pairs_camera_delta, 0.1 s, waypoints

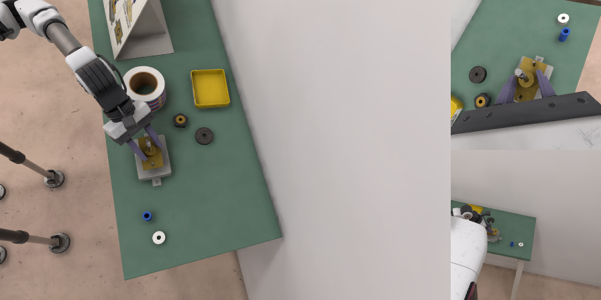R -199 -2 757, 35 69 63, -66 66 -36, 44. Camera 805, 15 -35 -92

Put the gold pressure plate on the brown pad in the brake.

position x=+4 y=-8 z=-23 rotation rx=+0.1 ry=+0.3 rz=-0.1
